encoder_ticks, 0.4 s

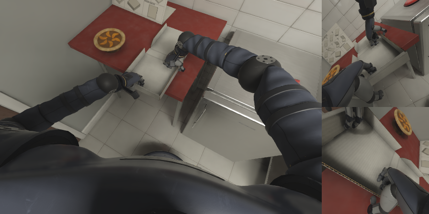R joints 70 -2 -100 41 83 -50 -25, 616 22 866, 0 -35 -94, 39 86 -32, 28, tips 16 17 107, 17 75 104, 6 44 74, -10 40 66, -21 39 60. L joints 10 48 -40 116 22 -56 33, 449 196 882, 4 -1 -100, -95 32 -4, 48, tips 15 -17 125, 25 -80 126, 7 -79 124, -10 -40 66, -21 -39 59. Torso joints 811. Base. Head 11 66. Camera 100 8 1499, 41 8 -91, 18 -98 0
2842,2028,914,2509,2997,1485,1768,28,16,17,107,17,75,104,6,44,74,-10,40,66,-21,39,60,2163,2589,1594,3371,2295,1415,2429,48,15,-17,125,25,-80,126,7,-79,124,-10,-40,66,-21,-39,59,811,0,0,2048,2169,2798

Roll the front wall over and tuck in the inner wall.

2815,1967,910,2385,3009,1462,1713,38,16,17,106,13,95,111,6,44,74,-10,40,65,-21,39,59,2167,2583,1583,3335,2314,1421,2415,29,15,-17,125,22,-60,122,5,-62,123,-10,-40,66,-21,-39,60,808,0,0,2048,2169,2798
